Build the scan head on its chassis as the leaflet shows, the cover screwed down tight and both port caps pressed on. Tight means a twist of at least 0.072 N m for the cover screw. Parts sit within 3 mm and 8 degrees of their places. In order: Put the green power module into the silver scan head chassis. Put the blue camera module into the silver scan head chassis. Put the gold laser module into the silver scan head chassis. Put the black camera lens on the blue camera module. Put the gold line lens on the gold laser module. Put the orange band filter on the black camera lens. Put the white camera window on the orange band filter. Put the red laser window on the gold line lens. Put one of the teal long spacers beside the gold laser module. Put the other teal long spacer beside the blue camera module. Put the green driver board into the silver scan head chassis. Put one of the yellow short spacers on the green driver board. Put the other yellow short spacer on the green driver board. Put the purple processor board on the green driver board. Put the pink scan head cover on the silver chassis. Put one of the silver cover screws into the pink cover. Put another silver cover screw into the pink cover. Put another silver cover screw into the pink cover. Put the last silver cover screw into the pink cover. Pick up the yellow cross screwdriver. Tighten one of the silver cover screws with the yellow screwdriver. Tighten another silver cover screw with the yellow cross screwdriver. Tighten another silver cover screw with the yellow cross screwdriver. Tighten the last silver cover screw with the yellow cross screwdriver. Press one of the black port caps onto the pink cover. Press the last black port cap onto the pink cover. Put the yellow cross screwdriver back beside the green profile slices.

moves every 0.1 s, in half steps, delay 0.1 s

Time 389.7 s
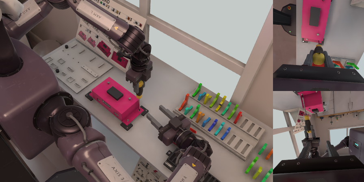C550 R514701391438506578422496438050e504652284 L502716429500600500571500570031e434620453

L494502501500614500500
L494502501502614499500e501486481
L495502503502614499500e502498492
L497502504500614500500e506508499
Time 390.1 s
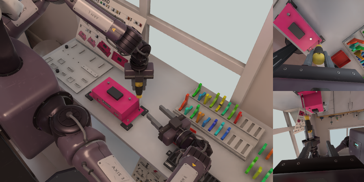C550 R514701391438506578422496438050e504652284 L501716429500600500600500491031e432613449

L497502504500612500500e506510499
L497502504500612500500e506508499
L499502503500614500500e506508499
L499502503500614500500e505508497
